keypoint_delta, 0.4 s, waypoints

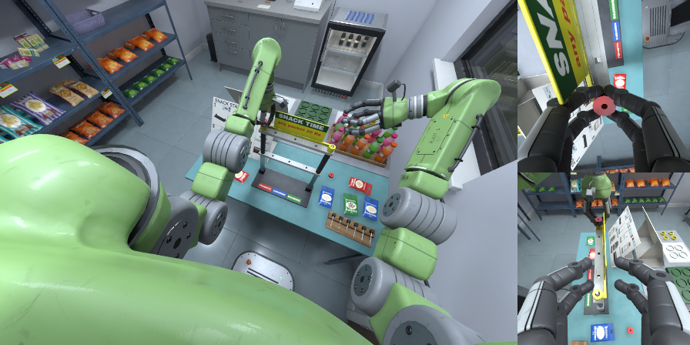R 297 402 441, -74 57 34, 41 0 91, 30, tips 19 -23 146, 18 23 147, -18 23 147, -18 -23 147. L 20 509 547, 0 100 0, -58 0 -81, 0, tips 20 7 145, 18 -9 145, -18 -10 146, -18 10 146. Base. Camera 922, 0 86 51, 100 0 0

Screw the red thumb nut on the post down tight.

R500500500498500495502500503t500500500i500500499m500500500r500500499 L500500500486499480514499520t499514502i500489501m500491501r500511501 B500500500
